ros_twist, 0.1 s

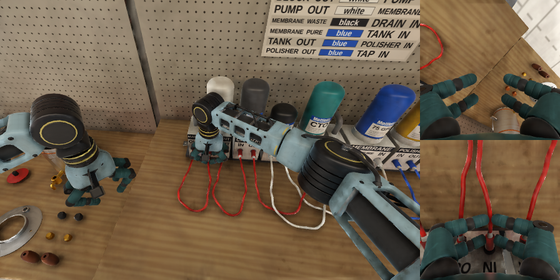R 556 3 44, 3 0 -100, 11 99 0, 2, tips 19 -9 109, 19 10 109, -19 13 108, -19 -13 108. L 374 242 148, 0 0 -100, -56 83 0, 37, tips 19 27 111, 19 -26 110, -19 -26 110, -19 26 110. Base. Head 0 45. Camera 133 2 566, 71 0 -71, 0 -100 0

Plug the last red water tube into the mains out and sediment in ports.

right_twist: {linear: {x: 0.016, y: 0.001, z: -0.001}, angular: {x: 0.00, y: 0.00, z: 0.00}}
right_gripper: {position: 0.000}
right_thumb: {thumb_x: 0.000, thumb_y: 0.000, thumb_z: 0.000}
right_index: {index_x: 0.000, index_y: 0.000, index_z: 0.000}
right_middle: {middle_x: 0.000, middle_y: 0.000, middle_z: 0.000}
right_ring: {ring_x: 0.000, ring_y: 0.000, ring_z: 0.000}
left_twist: {linear: {x: 0.000, y: 0.000, z: 0.000}, angular: {x: 0.00, y: 0.00, z: 0.00}}
left_gripper: {position: 0.037}
left_thumb: {thumb_x: 0.000, thumb_y: 0.000, thumb_z: 0.000}
left_index: {index_x: 0.000, index_y: 0.000, index_z: 0.000}
left_middle: {middle_x: 0.000, middle_y: 0.000, middle_z: 0.000}
left_ring: {ring_x: 0.000, ring_y: 0.000, ring_z: 0.000}
cmd_vel: {linear: {x: 0.000, y: 0.000}, angular: {z: 0.00}}
head: {pan: 0.00, tilt: 0.00}
